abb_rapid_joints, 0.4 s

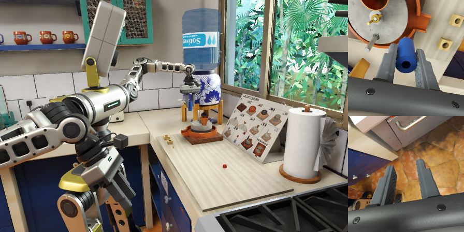R joints 132 104 -118 135 -97 77 19, 358 -352 196, 49 13 -86, 25 -97 0, 31. L joints 26 117 -32 99 -67 84 -60, 295 537 226, 0 0 -100, -82 -58 0, 25. Torso joints 487. Base. Camera 622 -776 531, -30 92 -27, 95 30 -4
T_ROB_R: MoveAbsJ [131.5,104.0,-117.6,134.9,-97.1,77.2,18.7], vmax, fine, tool0;
T_ROB_R: g_MoveTo 30.5;
T_ROB_L: MoveAbsJ [26.4,116.6,-31.9,99.3,-66.9,83.6,-59.8], vmax, fine, tool0;
T_ROB_L: g_MoveTo 25.4;
Set_torso [487.0];
Set_base [0.0,0.0,0.0];

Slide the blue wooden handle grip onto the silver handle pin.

T_ROB_L: MoveAbsJ [16.6,110.0,-20.5,84.4,-70.7,89.0,-66.9], vmax, fine, tool0;
T_ROB_L: g_MoveTo 19.4;
